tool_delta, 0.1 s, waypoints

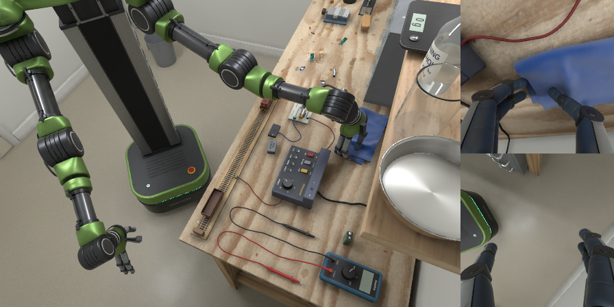R -472 1023 299, 0 100 0, 8 0 -100, 126, tips 0 -75 146, 12 74 147, -12 74 147. L 316 857 555, 12 96 -24, 81 4 59, 34, tips 0 26 145, 12 -25 147, -12 -25 147. Camera 1741, -9 83 55, 99 11 0

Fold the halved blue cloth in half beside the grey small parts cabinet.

R500500500500499499500 L510500498499505503501t500500500i500500500m500500500
